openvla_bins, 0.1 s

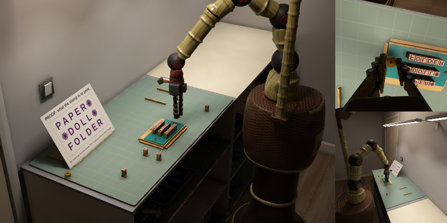R 46 8 2390, 2 86 51, -29 50 -82, 23. Base. Camera 2228, 0 -86 -51

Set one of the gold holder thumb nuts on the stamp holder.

125 131 130 129 123 125 34 128 128 128
